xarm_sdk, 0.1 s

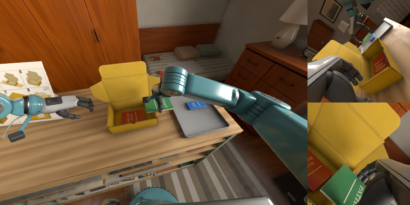R 498 -47 948, -1 0 -100, 98 17 -1, 76, tips 15 1 125, 21 92 126, 4 91 126. L 450 270 963, 27 -14 -95, -45 86 -25, 42, tips 15 -18 124, 21 -75 125, 4 -75 125. Base. Head -4 48. Camera 158 -6 1332, 67 -5 -74, -7 -100 0
right.set_servo_cartesian([498.4, -47.3, 947.8, -179.4, 0.0, 99.9])
right.set_gripper_position(672)
right.move_thumb(15.1, 0.7, 124.8)
right.move_index(21.0, 91.7, 125.5)
right.move_middle(3.8, 91.5, 125.5)
left.set_servo_cartesian([449.8, 270.3, 962.7, -165.0, 10.0, -149.8])
left.set_gripper_position(370)
left.move_thumb(15.2, -18.1, 124.2)
left.move_index(21.1, -75.1, 124.8)
left.move_middle(3.6, -74.6, 124.9)
base.move(0.0, 0.0, 0.0)
head.move(-4.0, 48.1)

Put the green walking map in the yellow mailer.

right.set_servo_cartesian([498.9, 5.2, 943.2, -179.7, 0.0, 99.5])
right.set_gripper_position(540)
right.move_thumb(15.2, 7.6, 125.5)
right.move_index(21.0, 87.8, 125.9)
right.move_middle(3.8, 87.8, 125.5)
left.set_servo_cartesian([449.9, 270.4, 962.5, -165.0, 9.9, -149.8])
left.set_gripper_position(373)
left.move_thumb(15.4, -18.1, 124.1)
left.move_index(21.0, -75.1, 124.8)
left.move_middle(3.7, -74.7, 124.8)
